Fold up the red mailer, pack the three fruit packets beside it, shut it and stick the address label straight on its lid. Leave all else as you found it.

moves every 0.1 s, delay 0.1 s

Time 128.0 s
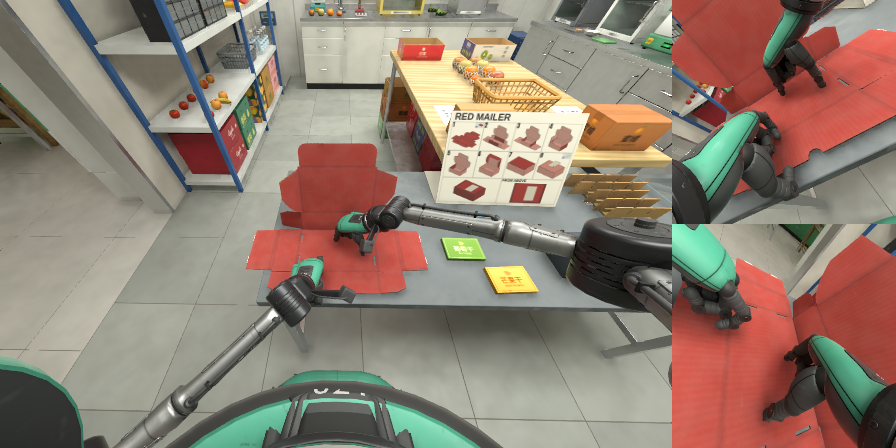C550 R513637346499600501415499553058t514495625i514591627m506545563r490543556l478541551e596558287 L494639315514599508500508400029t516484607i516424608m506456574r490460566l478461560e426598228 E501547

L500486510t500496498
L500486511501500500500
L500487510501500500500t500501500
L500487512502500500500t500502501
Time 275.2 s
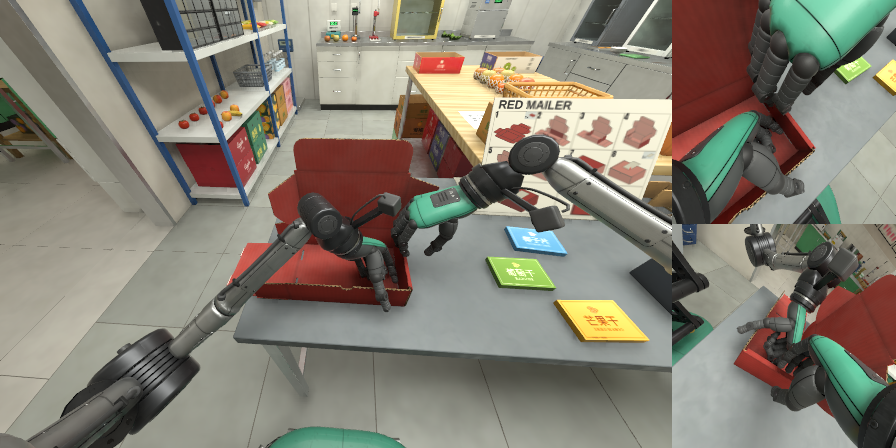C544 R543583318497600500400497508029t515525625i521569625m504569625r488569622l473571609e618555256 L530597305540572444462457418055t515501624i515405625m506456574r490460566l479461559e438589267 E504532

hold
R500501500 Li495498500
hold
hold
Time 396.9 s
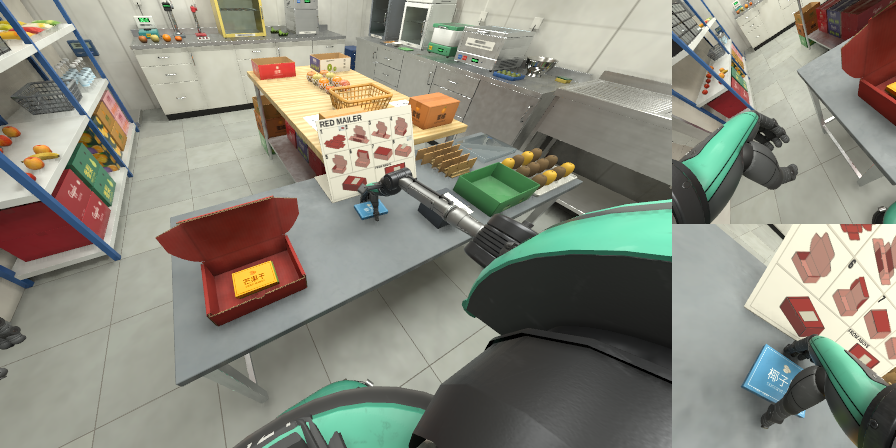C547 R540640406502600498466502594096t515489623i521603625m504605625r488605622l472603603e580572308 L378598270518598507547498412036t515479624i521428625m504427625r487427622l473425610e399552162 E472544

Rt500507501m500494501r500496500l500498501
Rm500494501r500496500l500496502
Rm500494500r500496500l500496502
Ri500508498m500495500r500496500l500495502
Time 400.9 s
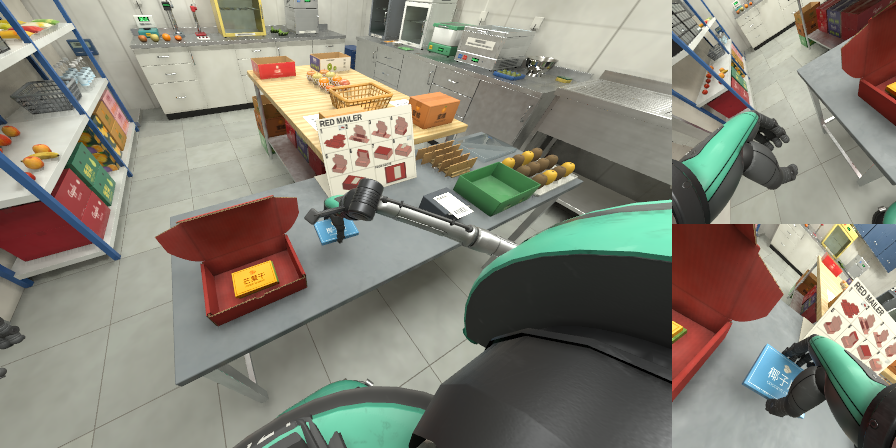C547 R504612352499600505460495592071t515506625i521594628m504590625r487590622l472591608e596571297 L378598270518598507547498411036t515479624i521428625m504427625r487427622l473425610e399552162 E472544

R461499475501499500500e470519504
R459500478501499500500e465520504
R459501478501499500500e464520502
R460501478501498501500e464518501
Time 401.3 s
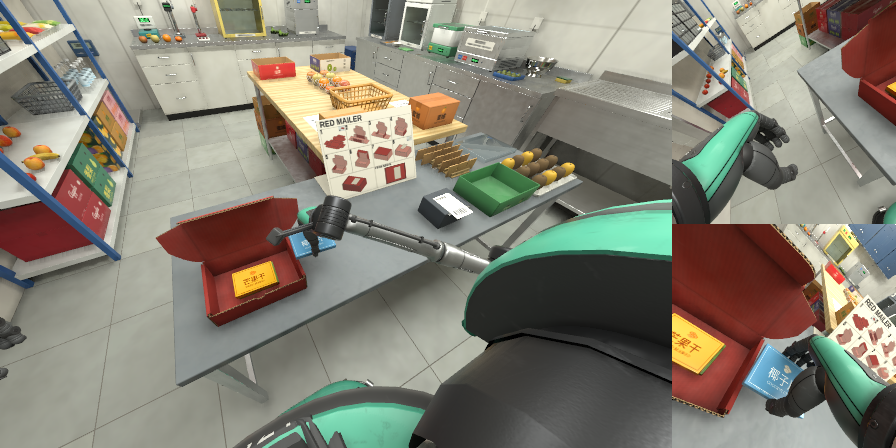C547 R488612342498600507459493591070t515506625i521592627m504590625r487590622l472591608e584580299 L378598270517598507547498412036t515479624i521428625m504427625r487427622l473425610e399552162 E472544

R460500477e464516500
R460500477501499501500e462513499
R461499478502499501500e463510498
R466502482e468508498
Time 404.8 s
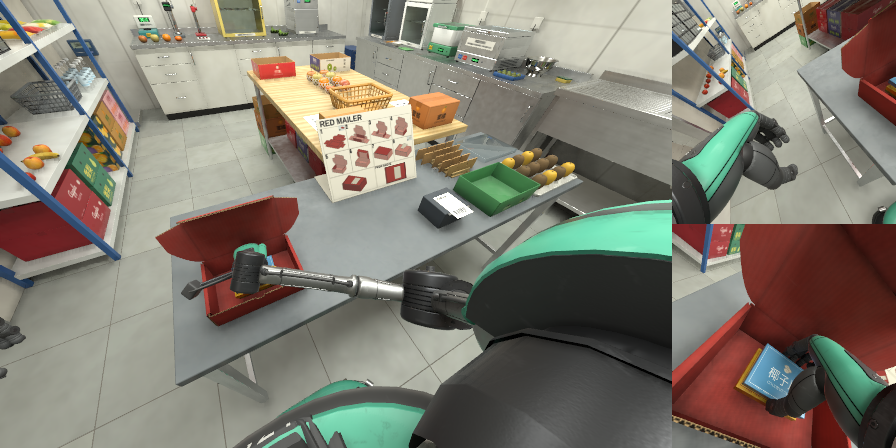C547 R451631328497600509457491590070t515506625i521592627m504590625r488590622l472591609e549591294 L378598270518598507547498412036t515479624i521428625m504427625r487427622l473425610e399552162 E472544

Rt500499500i500502500m500502500r500502500l500503499
Rt500499500i500502500m500502500r500503500l500505498
Rt500497500i500503499m500503500r500504500l500506498
Rt500491500i500506499m500508500r500508500l500508497
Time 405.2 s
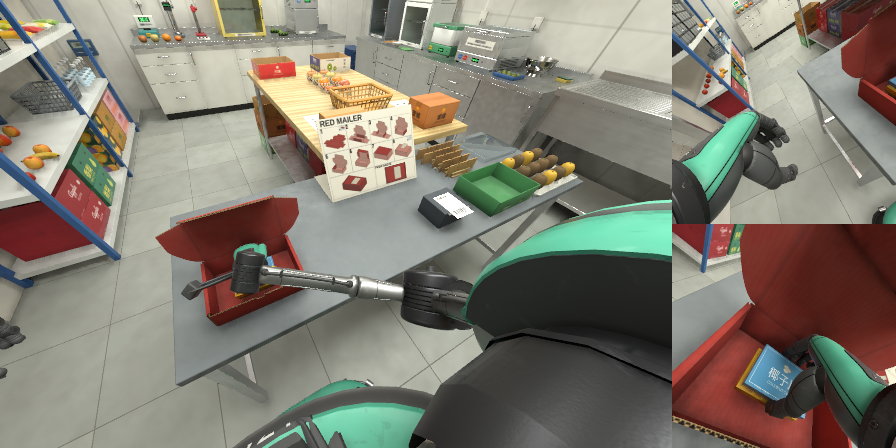C547 R451632328497600509457490590075t515504625i521595627m504593626r487592622l473592608e549591294 L378598270518598507547498412036t515479624i521428625m504427625r487427622l473425610e399552162 E472544

Rt500491500i500507498m500507500l499508497
Rm500504500
hold
R500493500i500501500
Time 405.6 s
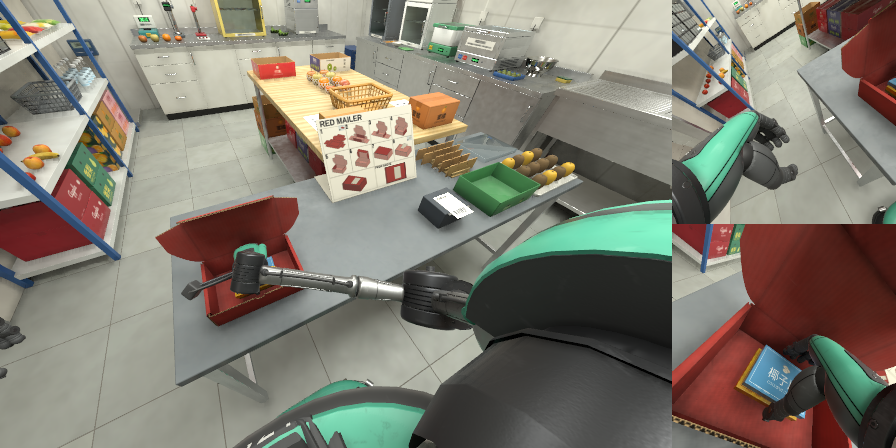C547 R451632328497600509457490590091t515494625i521600626m504600626r487600622l472599605e549591294 L378598270518598507547498412036t515479624i521428625m504427625r487427622l473425610e399552162 E472544

R501482500i500499500
R505472498
R509466493
R518469495 L504498505501500497500
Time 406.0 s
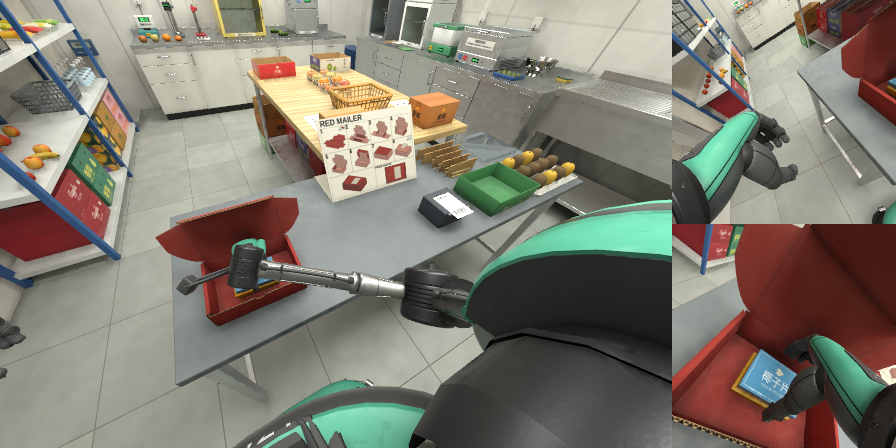C547 R452625328496600509457490590091t515494625i521600626m504600626r487600622l472600604e550591295 L378598270518598507547498412036t515479624i521428625m504427625r487427622l473425610e399552162 E472544

R529477503 L510496513504501492500
R536484509e532493508 L514495520506501489500
R538486511 L515495523507501488500
R539486515497500502500 L512496521506501489500
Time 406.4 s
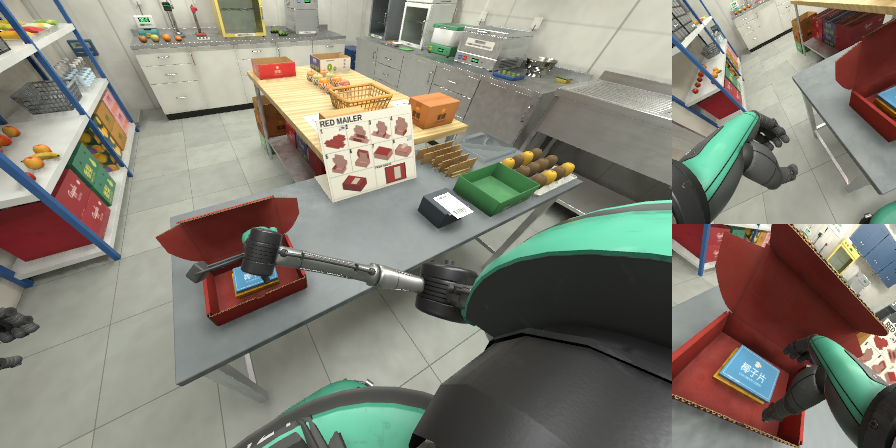C547 R463614328496599510457490590091t515494625i521600626m504600626r487600622l472600604e559589298 L382597275527596512545498411036t515479624i521428625m504427625r487427622l473425610e396550165 E472544

R540487520492499507500 L506498517504501491500
R541488524490499510500 L503499514504500493500
R541489525489499512500 L503499514504500494500
R540489525489499512500 L503499514503500494500
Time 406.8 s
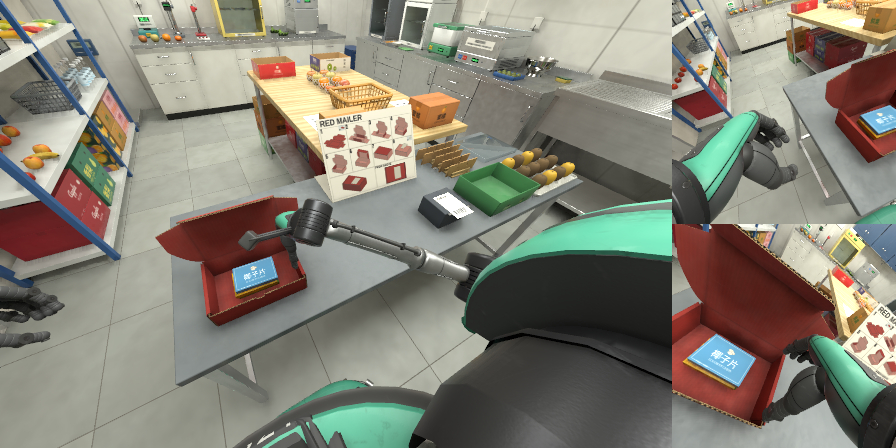C547 R479609336488599500457494590091t515494625i521600626m504600626r487600622l472600604e578584298 L385595283540590518544498410036t515479624i521428625m504427625r487427622l473425610e392544170 E472544

R540488526490499512500 L502499514503499494500e493490512
R540488526490500512500 L501500514503499494500e499515508
R539488526489500512500 L503500515504500493500e502529508
R536488528490499512500 L502500516503500494500e503531511
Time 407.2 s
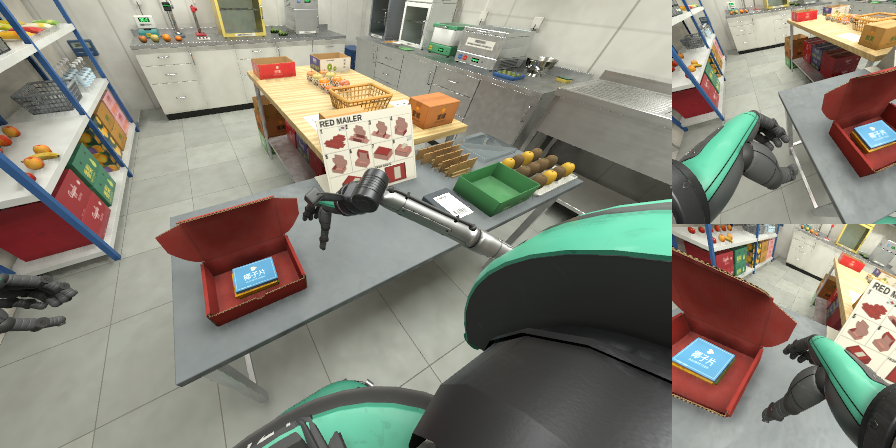C547 R495604346470594485456500590091t515494625i521600626m504600626r487600622l472600604e597573295 L387595289548585522544498410036t515479624i521428625m504427625r487427622l473425610e389542175 E472544

R532486531492500512500 L500499518503500495500
R529486533493500512500 L500499519502500496500
R528487533493500513500 L500500519502500496500
R521490525495500510500 L499499515
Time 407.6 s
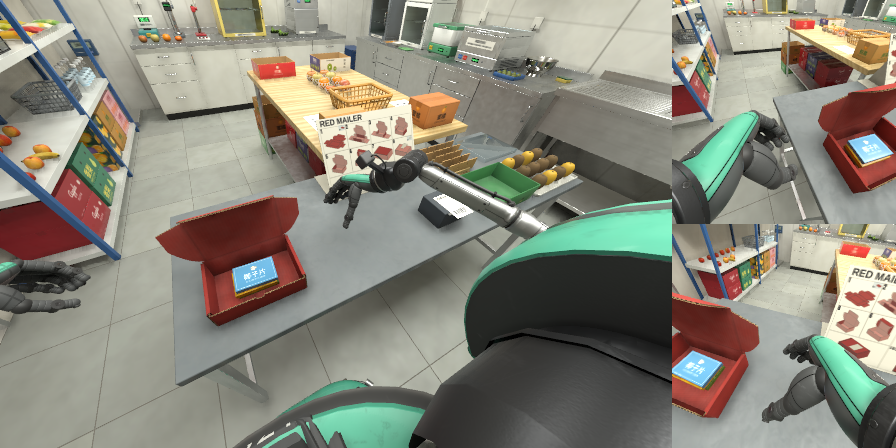C547 R508598357457586475455503589091t515494625i521600626m504600626r487600622l472600604e605564293 L387595296554580525544498410036t515479624i521428625m504427625r487427622l473425610e390555181 E472544

R510495511 L500499507501500499500
hold
hold
L500500499
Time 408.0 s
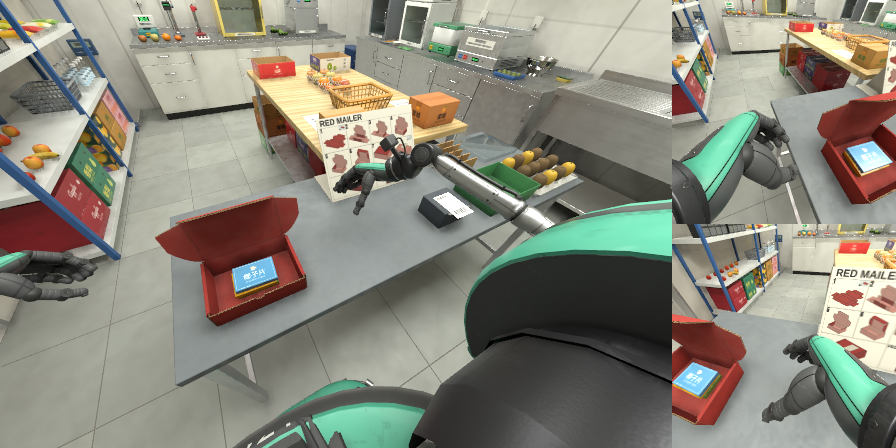C547 R514595365447579470454503589091t515494625i521600626m504600626r487600622l472600604e605564293 L387594301557578526544498410036t515479624i521428625m504427625r487427622l473425610e391559184 E472544

hold
E503500
E521501
E551502
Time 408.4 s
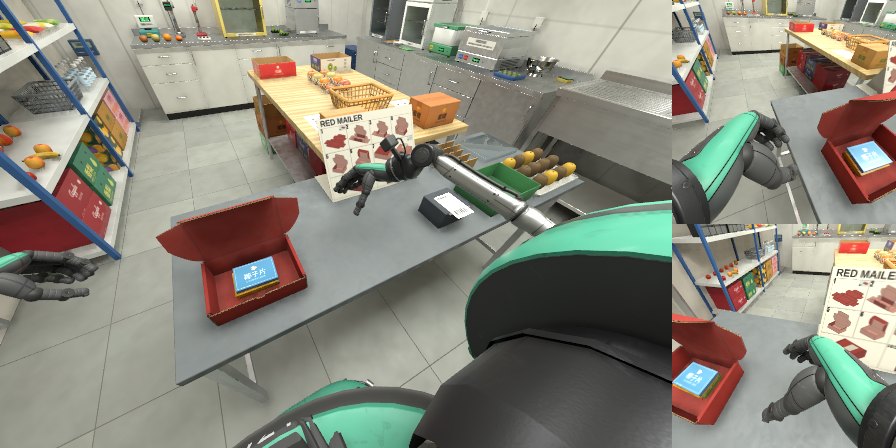C547 R515595365447580470455503589091t515494625i521600626m504600626r487600622l472600604e605564293 L388595301557578526543498410036t515479624i521428625m504427625r487427622l473425610e391559184 E473544

E581503
E594503
R500500500 E585502
E556501
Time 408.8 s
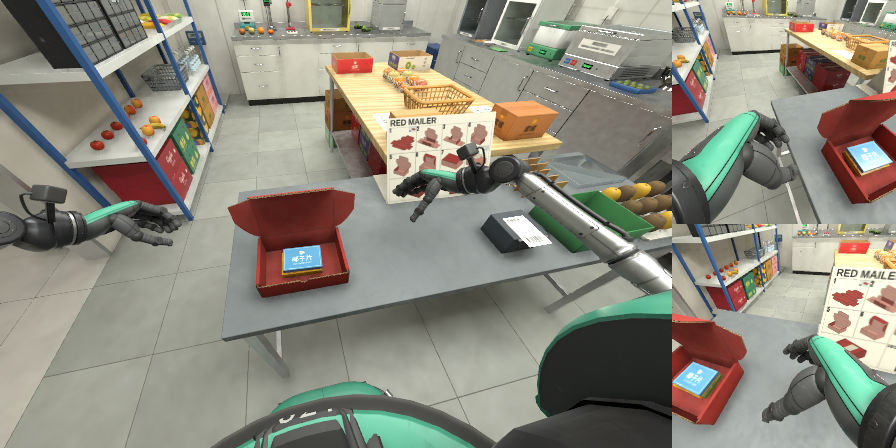C548 R558595355441580488485504599091t515494625i521600626m504600626r487600622l472600604e621564258 L417594335562578507513498401036t515479624i521428625m504427625r487427622l473425610e383558223 E491544

hold
hold
hold
hold
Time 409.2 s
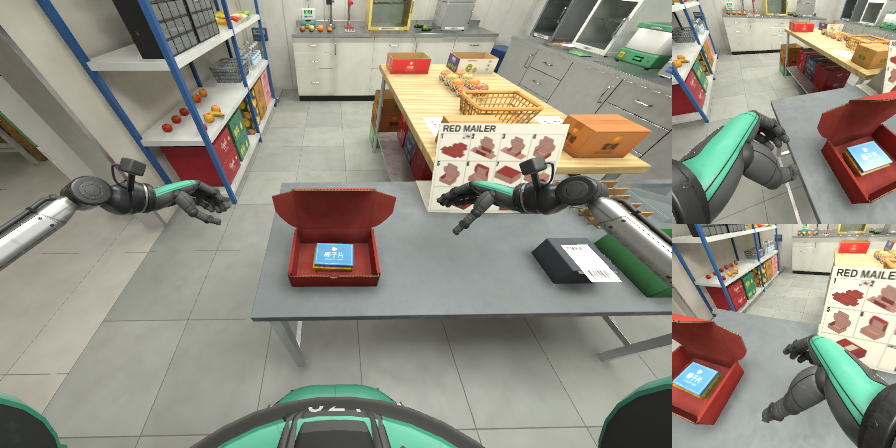C548 R575595346440580497499504600091t515494625i521600626m504600626r487600622l472600604e624564241 L433594346562578498498498400036t515479624i521428625m504427625r487427622l473425610e383558241 E499545

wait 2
R485498511500499501500t500502500i500498500m500498500r500497500l500501499 L514498510500501499500
R470497523500498503500t500508500i500493500m500492500r500492500l500497502 L529497521500502497500
R463497529500497503500t500511500i500489500m500489500r500488500l500495502 L536497528500503496500
R463498529500497503500t500510500i500490500m500489500r500488500 L536497529500503497500
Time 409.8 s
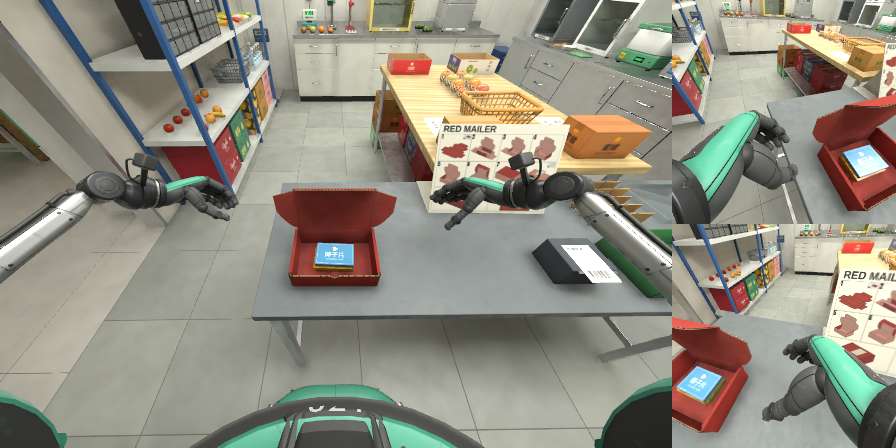C548 R571594350439579496498504600088t515495625i521598626m504599626r487599622l472600604e620567248 L437594349563577497497499400036t515479624i521428625m504427625r487427622l473425610e387563247 E499545

R463497528500497503500t500510500i500491500m500488500r500488500l501495502 L535496527500503497500
R463497524500497503500t500510500i500490500m500488500r500488500l501492503 L534497523500502497500
R469501514t500509500i500490500m500488500r500488500l500487503 L530502513
R475507504t500509500i500490500m500494500r500495500l500484502 L524507503
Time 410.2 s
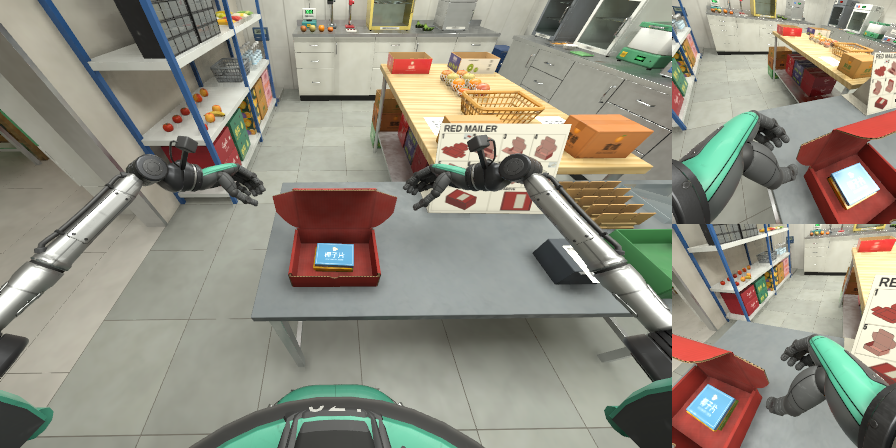C548 R553593362435575492492504600058t515510625i521584626m504582626r487581622l473593608e610573262 L454592362567574493492498400036t515479624i521428625m504427625r487427622l473425610e397569260 E499545

R478509498t500508500i500495500m500495500r500496500l500487500 L522509498
R479509497t500501499i500497499m500498499 L521509497501500500500
R487506499t501513497i500490498m500493498 L513506498
Rt500502500i500498500m500499500 L504502500
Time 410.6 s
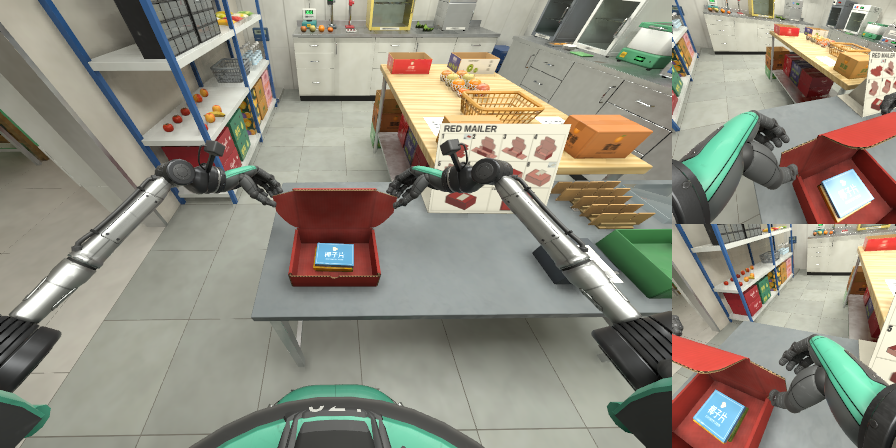C548 R544596363435575492492504600041t515519625i521575626m504574626r487575622l473576609e606576265 L463595363568573493492498400036t515479624i521428625m504427625r487427622l473425610e401572263 E499545

Rt500510499i500495500m500498500
Rt499496501i500503501m500502501
hold
hold
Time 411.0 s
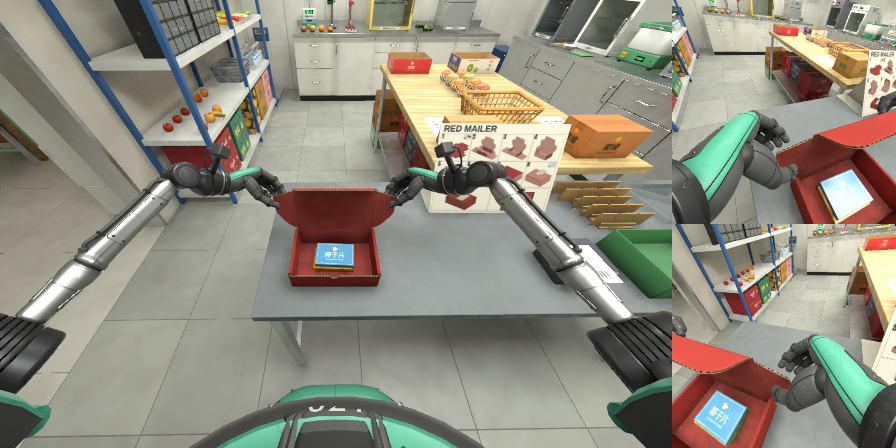C548 R541597363435575492492504600029t515526624i521570625m504571625r487573622l473575609e605576264 L465596363567574493492499400036t515479624i521428625m504427625r487427622l473425610e401572263 E499545

Rt500504500i500494500m500495500r500495500l500495500 Lt500495500i500505500m500505500r500505500l500504500
Rt500505500
Ri500493500m500495500r500495500l500495500 Lt500495500i500505500m500505500r500505500
Rt500504500i500494500m500495500r500495500l500495500 Lt500496500i500506500m500505500r500505500l500504500
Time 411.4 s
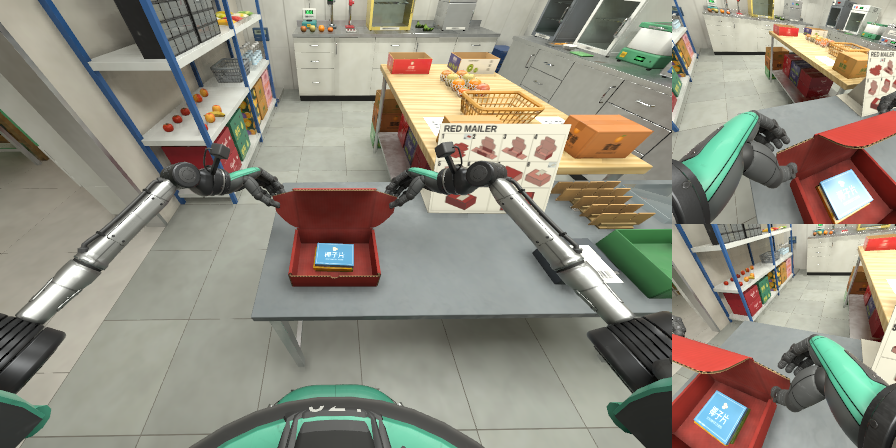C548 R542597363435575492492504600027t515525624i521567626m504568625r487570622l472571609e605576264 L465596363567574494492499400029t515475624i521431626m504431625r487430622l473428610e401572263 E499545

Ri500494500m500495500r500495500l500495500 Lt500496500i500505500m500505500r500505500l500505500
Rt500504500i500493500m500495500r500495500l500495500 Lt500496500i500506500m500505500r500505500l500505500
Rt500504500i500493500m500495500r500495500l500495500 Lt500496500i500506500m500505500r500505500l500506500
Rt500504500i500493499m500495500r500495500l500495500 Lt500496500i500506500m500505500r500505500l500506500
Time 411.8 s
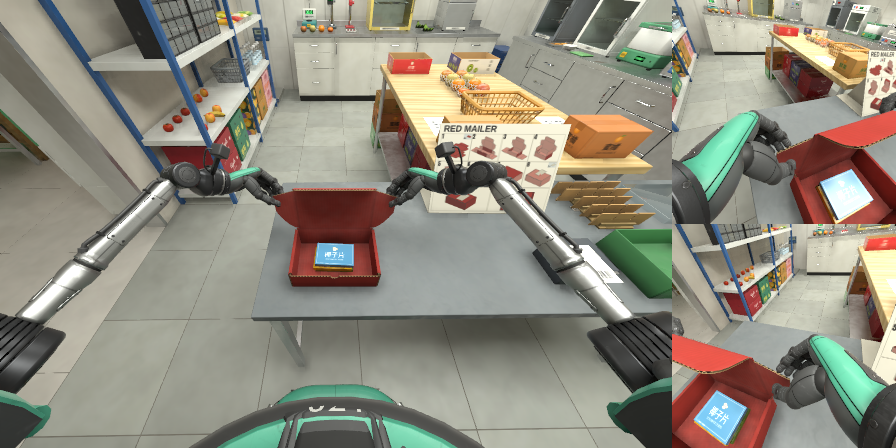C548 R542597363435575492492504600017t515529624i521560626m504563625r487564622l472565609e605576265 L465596363567574493492499400018t515470624i521438626m504437625r487436622l473433610e401572263 E499545

Rt500504500i500493499m500495500r500495500l500495500 Lt500496500i500506500m500506500r500505500l500506500
Rt500504500m500495500r500495500l500495500 Lt500496500i500506500m500506500r500505500l500506500
Rt500504500i500497500m500495500r500494500l500495500 Lt500496500i500506500m500506500r500505500l500506499
Rt500504500m500495500r500494500l500495500 Lt500496500m500506499r500506500l500506499
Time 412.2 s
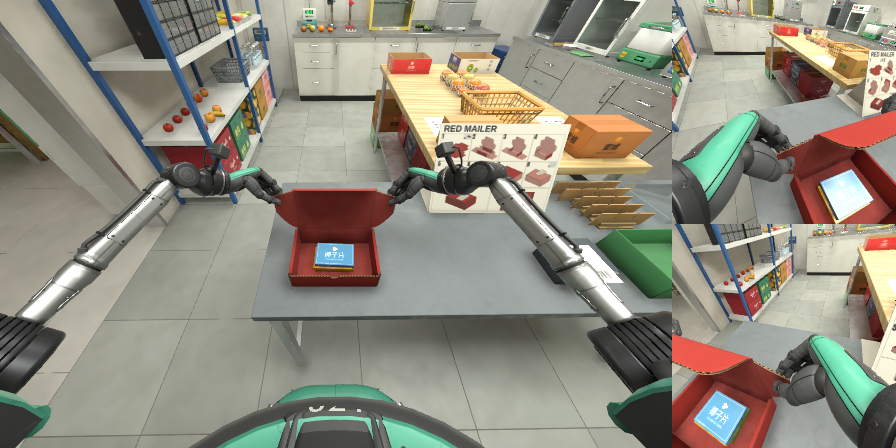C548 R542597363435575492492504600006t515534624i521553625m504557625r487558622l472560609e605576265 L465596363567574493492499400008t515466624i521444626m504442626r487441622l473440610e401572263 E499545

Rt500501500i500499500m500499500r500493500l500494500 Lt500496500i500503499r500505500l500505500
Rt501508497i500495498m500499499r500494500l500494500 Lt500499500i500504499m500501500r500505500l500504500
Rt502515494i499491496m500498498 Lt501492497i500507497m500501499r501506500l500505500
Rt502519492i499489495m501496497 Lt502484494i499511496m501503498
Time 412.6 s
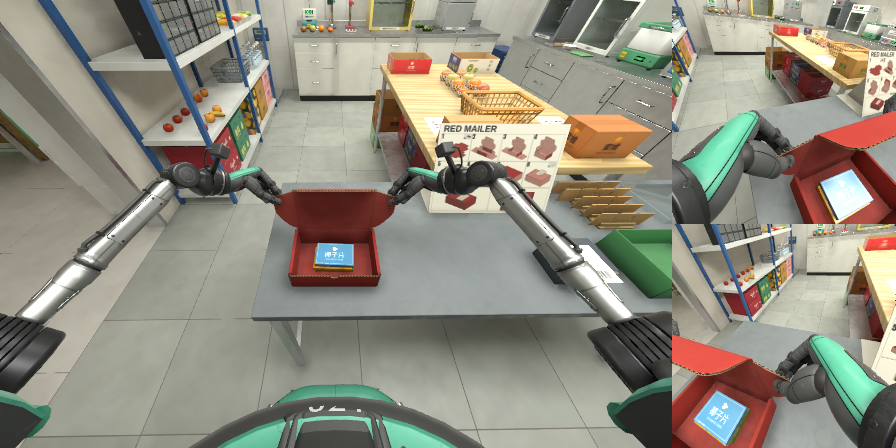C548 R542597363435575492492504600001t515536624i521551626m504553625r487550622l472552609e605576265 L465596363567574494492499400001t515464625i521448626m504448625r487449622l472447609e401572263 E499545

Rt502517493 Lt502480492i499513495m501505498
R500499499i499487495r501496498l501499500 Lr500504498
Rm500496499
Li498513495m500504498
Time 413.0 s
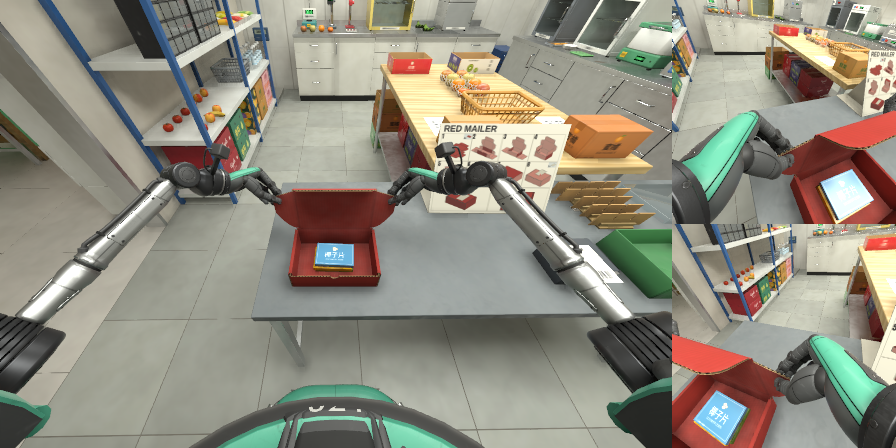C548 R542597363435575492493504600000t515539623i521552625m505552624r487548622l472550609e605576264 L465596363567574494492499400000t516462624i522449626m505449625r487452622l472451609e401572262 E499545

Rr500498499 Lr501502499
Lt501480492
hold
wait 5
R499499496500508500500 L500500496500492500500
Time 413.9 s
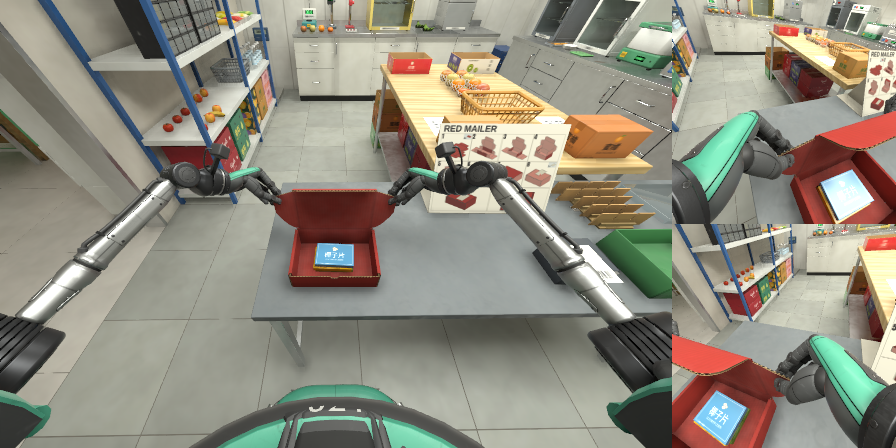C548 R542597363435575492493504600000t515538623i521551626m504551624r487546621l473549609e605576264 L465596363567574494492499400000t516462624i522450626m504450625r488453621l472451609e401572262 E499545

R499499493500515500500 L501500493500484500500
R498499490500518500500 L501500491500482500500
R498499491500519500500 L502500491500482500500
R497499492500519500500 L503500491500481500500
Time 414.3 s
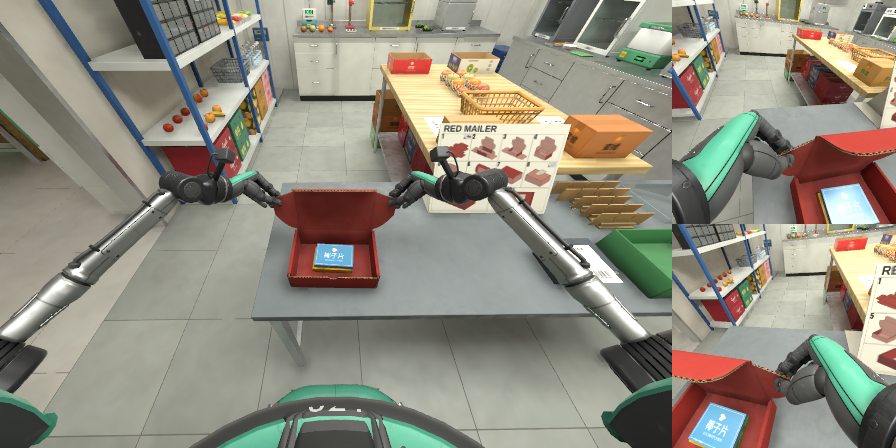C548 R541597361435576506513504599000t515538623i521550625m504551625r487547621l473549609e607577260 L465596361567574508513499401000t516462624i522450626m504450625r488453621l472451609e398573258 E499545

R497499493500519501500 L503500492500481500500
R497500492500519501500 L504500492500481499500e506512491
R496500492500519500500 L504500492500481499500
R496499493500517500500 L504500493500483500500
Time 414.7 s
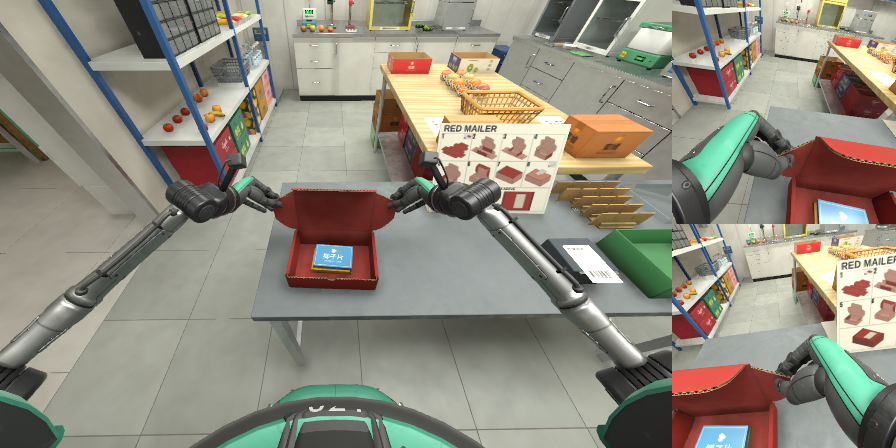C548 R541597358439576524540503592000t515538623i521550625m504552625r487549622l473549609e605582254 L466596358562574526540499408000t516462624i522450626m504450625r488453621l472451609e399577252 E499545

R495499495500515501500 L504500494500486500500
R495500495500514501500 L504500495500487499500
R495500495500514501500t504517494i499490495m500495497r502494497e487509499 L505500495500487499500
R495500495500514501500 L506501495500486500500
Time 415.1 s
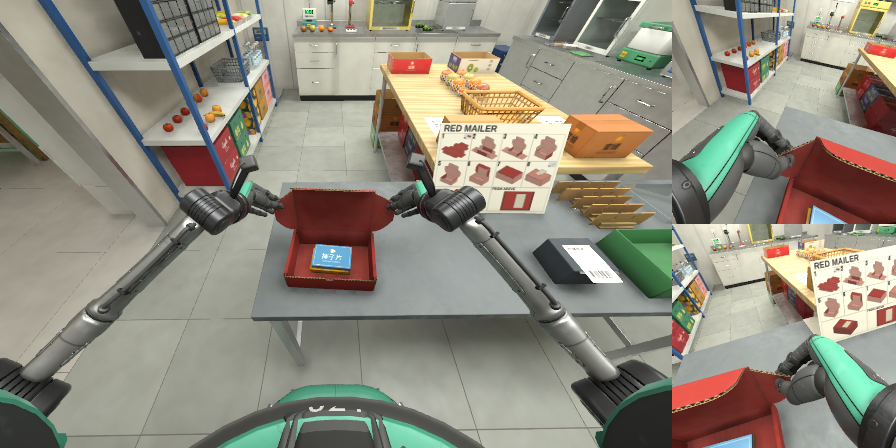C548 R540596356446576537559503581000t514538623i521549625m504553625r486550623l473549609e600587252 L466596356555574539559499419000t516462624i522450626m504450625r488453621l472451609e404582250 E499545

R495499495500514501500 L506501494500486500500
R493500494500514500500 L507501494500486500500
R492499494500515500500 L508501494500485499500
R491499494500516501500 L509501494500485499500
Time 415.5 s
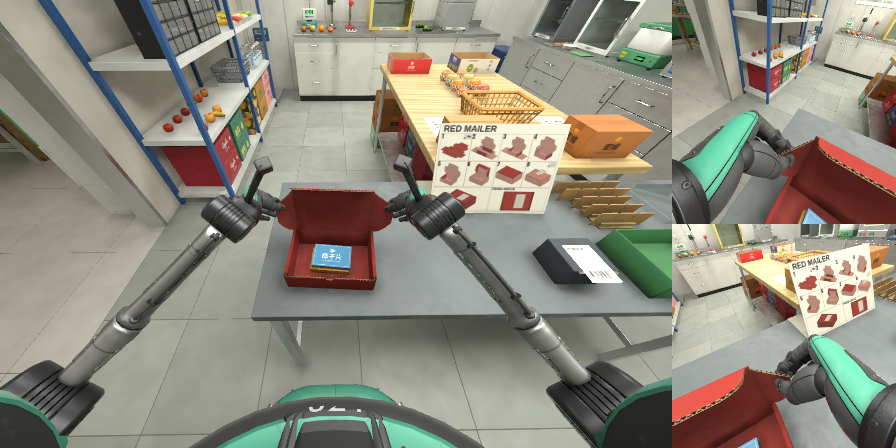C548 R539596355453576546572503569000t515537624i522549625m504552625r487550622l473549609e593591252 L467596354547574548572499431000t516462624i522450626m504450625r488453621l472451609e411588251 E499545

R490500494500516501500 L510501493500485500500e523509507
R487500494500515501500 L513501493500485500500
R484499494500514501500 L517500493500487500500
R482499495500509500500 L519500495500492500500
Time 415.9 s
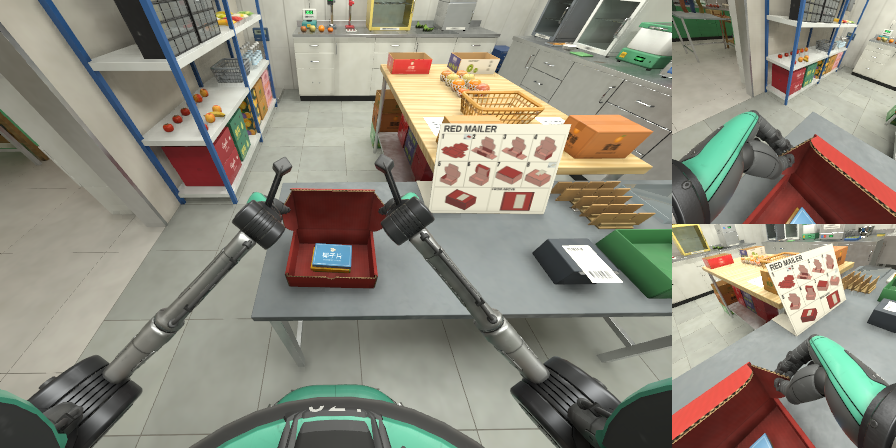C548 R535596352466575556587503549000t515538623i522551625m504552624r487548621l473549609e584595254 L471596352534573559587499451000t516462624i522449626m504450625r488454621l472451609e421592253 E499545

R483499497i497486494r501498499 L519500497
R488499499i497486494m500498499 L513500498
Lm500501499
hold
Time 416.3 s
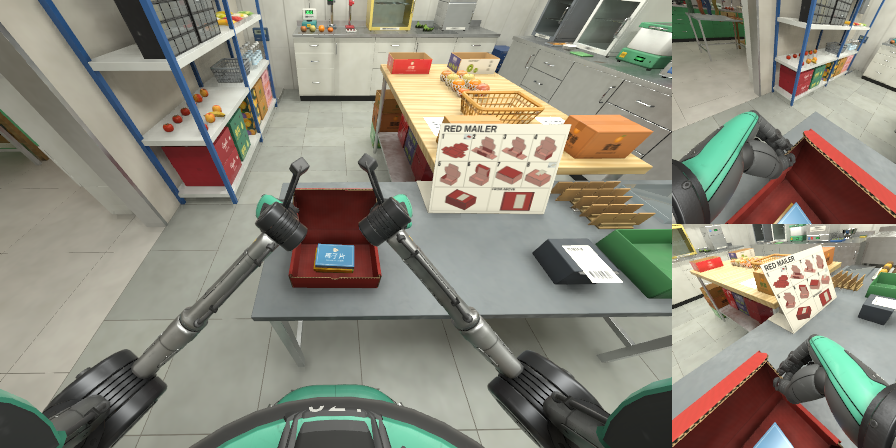C548 R531596351469575558590503543000t517538624i519554626m504549623r488545620l473549609e577596256 L476596351530573561590499456000t518462624i522447626m505451624r488455621l472451609e428594255 E499545

hold
R498506491507499500500t500516494m500501500r500501501 L503505492506501499500
R498511483513499500500e518504474 L503510484512501499500
R497514478515499500500e521503469 L503514478515502500500
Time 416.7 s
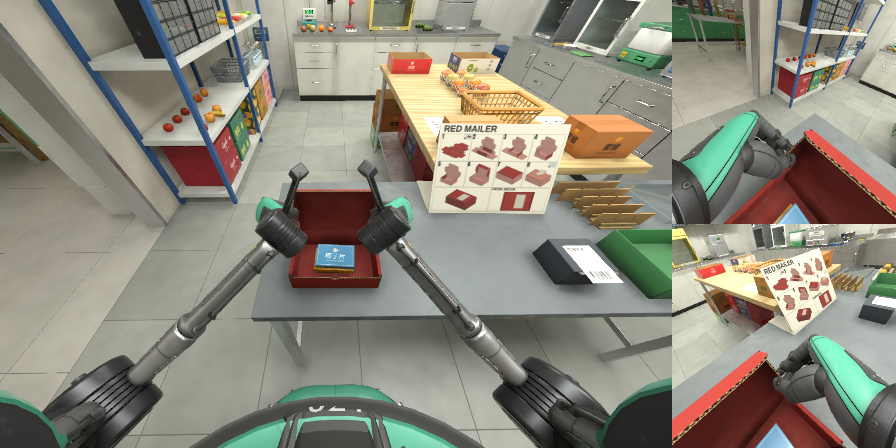C548 R531597349470571564590500543000t518538624i519554626m504550623r488546621l473549609e578596254 L476597349530569565590501456000t518462624i522447626m504451624r488455621l472451609e427594253 E499545

R496516480515499501500t498515495m500498500e518502470 L502515480516502500500
R496516481516499501500e516500472 L502515482516502500500t498480492i498516494m500500501
R497517481516499500500 L502517482516501500500
R497521482516499500500 L503521482516501500500e489498479
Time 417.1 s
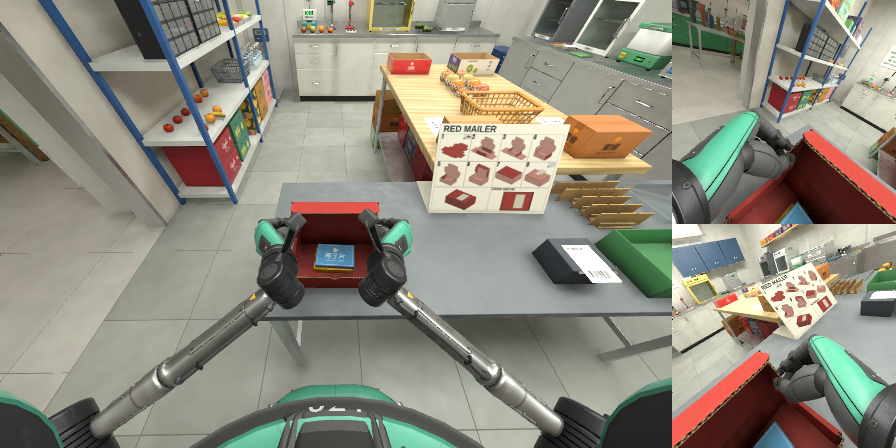C548 R530601341470554579590490542000t517538624i519555626m504550624r488546621l473549609e586597242 L475601341531552580590512458000t518462624i524447626m504451624r488455621l472451609e420595241 E499545

R497526482517499500500 L504525482517502500500m500503498e492498483
R497530482517499499500 L503528483518502501500e496499485
R497529484516498499500t498515494 L504528484517502501500e501501489
R497519491510498500500 L505518490511502500500
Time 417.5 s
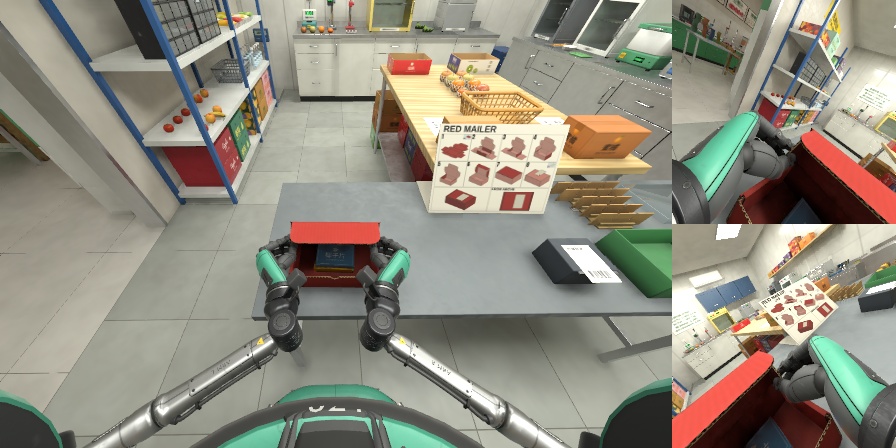C548 R530610334471532590590479537000t517538624i519555626m504550624r488546621l473549609e590597233 L475610334530530590590523462000t518463624i525448626m504452623r488455621l472451609e416595233 E499545

R498509497
L504502500i495516493m500501500
Rt497515494
L504502500
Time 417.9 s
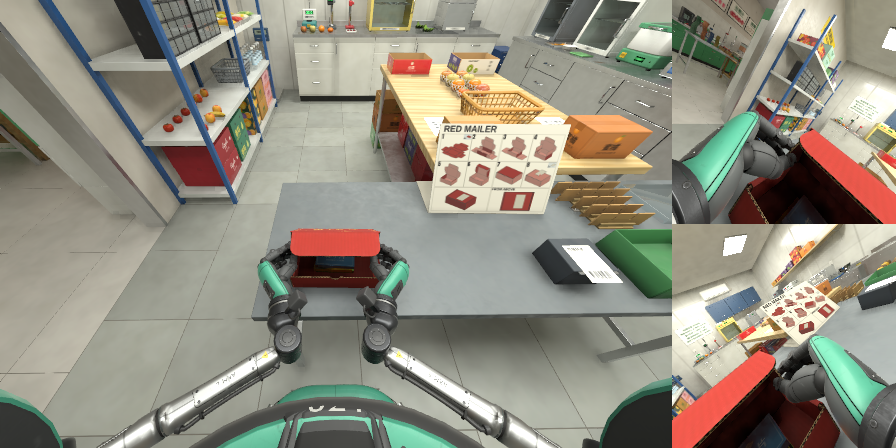C548 R530612332470526592590477536000t517538624i519555626m504550624r488546621l473549609e590596231 L476613332531523592590525464000t519463625i526448626m504452623r488455621l472451609e417595231 E499545

R498506498500499500500 L505504499500502501500i491518493
R499509496501499500500 L506507497501502501500
R499510494502499499500 L506508496502502501500
R499510494 L506508496
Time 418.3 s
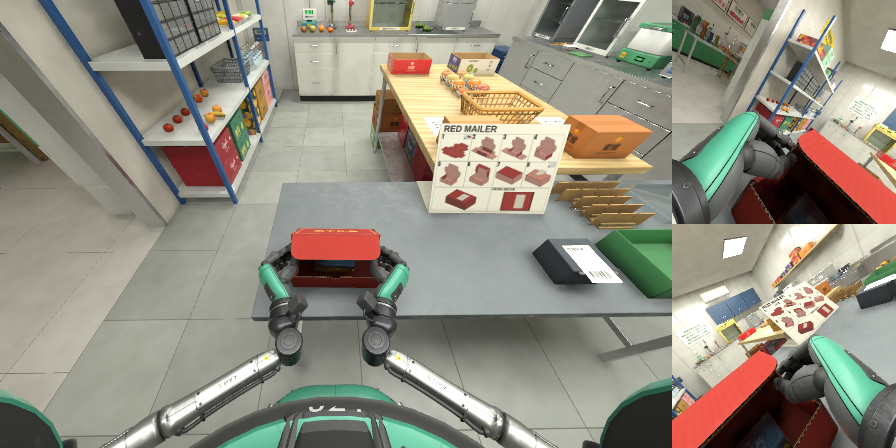C548 R531614331470525592591477536000t516538624i519555626m504550624r488546621l473549609e590596231 L476614331531522592590525464000t519463625i526447626m504453624r488455621l472451609e417595231 E499545

Rt496514494i500483493m501498498 L505506497501502501500
R498504498500499500500
R498503499
hold
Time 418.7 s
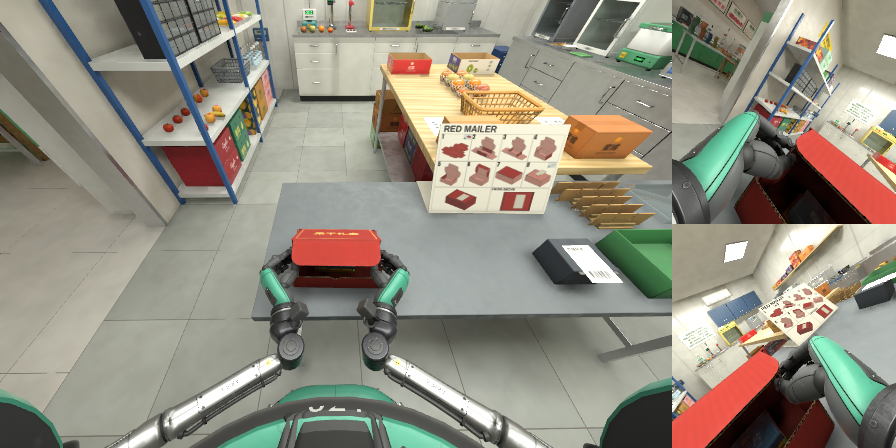C548 R531616330471522593591475535000t515538624i519555626m505550623r488546621l474549609e590596230 L476616330532520593589526464000t518463625i526447626m504452624r488455621l472451609e418595230 E499545

Rt498511496i501487495m500499499l498499500 Lt497484494i494516494m500500499
Rt499504499i501496499m500499500l499500500 Lt499495499i498505499m500500499
Rt500499500i500501500m500501500r500501500l500501500 Lt500501500i501499500m500499500r500499500l500499500
Rt500499500i499501500m500502500r500502500l499501500 Lt501501500r500498500l500498500
Rt499498500i499501500m500503500r500503500l499502500 Lt500501499i501499500m500498500r500497500l500497500
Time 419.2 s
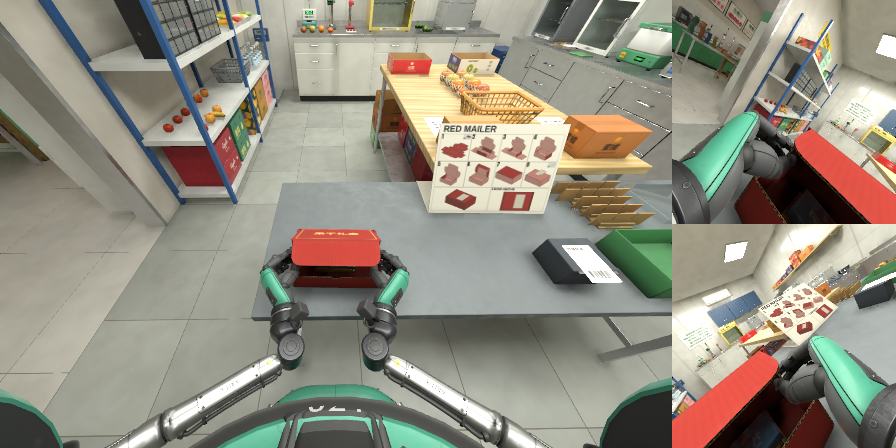C548 R531616330470523593591476535001t516537624i520555627m505550623r488546621l474550609e590596230 L477616330532520593589527464000t518464625i524446627m504452623r488455621l472451609e417595230 E499545

Rt499497500i499501499m500503500r500503500l499502500 Lt500502499i500499500m500497500r500497500l500497500
Rt500494500i499507500m500507501r500508500l499505500 Lt499506500i500496499m500492501r500492500l499493500
Rt500490500i500513499m500513501r500520502l498520499 Lt498510500i497489498m500486502r500487501l500485500
Rt500486500i501515497m500513501r499523501l498524499 Lt497514500i495487496m500483501r500484501l500482500
